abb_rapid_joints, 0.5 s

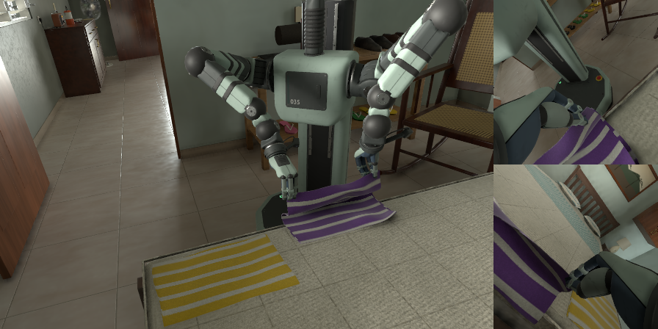R joints 113 13 55 117 22 32 -43, 450 74 101, 15 17 -97, 69 69 23, 0, tips 13 37 103, 18 42 105, 3 41 107, -11 39 102. L joints 149 33 11 138 31 -36 -145, 250 258 101, 1 29 -96, 72 66 21, 0, tips 13 -33 106, 18 -44 106, 3 -42 106, -11 -39 102. Torso joints 442. Camera 1214 375 636, -77 -44 -47, -47 88 -7
T_ROB_R: MoveAbsJ [112.8,13.4,55.4,116.9,22.1,31.6,-43.1], vmax, fine, tool0;
T_ROB_R: g_MoveTo 0.0;
T_ROB_R: Set_thumb [12.7,36.6,103.2];
T_ROB_R: Set_index [17.7,42.0,105.5];
T_ROB_R: Set_middle [2.7,41.0,106.8];
T_ROB_R: Set_ring [-10.9,38.6,101.7];
T_ROB_L: MoveAbsJ [148.8,33.2,10.9,138.3,30.7,-36.0,-145.2], vmax, fine, tool0;
T_ROB_L: g_MoveTo 0.0;
T_ROB_L: Set_thumb [12.8,-33.1,106.0];
T_ROB_L: Set_index [18.0,-43.7,106.0];
T_ROB_L: Set_middle [3.3,-41.9,106.2];
T_ROB_L: Set_ring [-10.7,-39.2,102.4];
Set_torso [441.6];

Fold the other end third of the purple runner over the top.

T_ROB_R: MoveAbsJ [104.0,7.5,51.7,105.8,14.5,32.5,-49.8], vmax, fine, tool0;
T_ROB_R: Set_thumb [18.7,71.4,79.7];
T_ROB_R: Set_index [14.6,17.4,90.9];
T_ROB_R: Set_middle [4.8,26.3,97.3];
T_ROB_R: Set_ring [-10.9,39.4,101.7];
T_ROB_L: MoveAbsJ [138.9,36.2,7.5,132.7,29.5,-27.0,-154.0], vmax, fine, tool0;
T_ROB_L: g_MoveTo 0.2;
T_ROB_L: Set_thumb [19.1,-80.2,76.5];
T_ROB_L: Set_index [14.8,-17.2,90.8];
T_ROB_L: Set_middle [5.1,-27.0,97.0];
T_ROB_L: Set_ring [-10.4,-38.4,101.8];
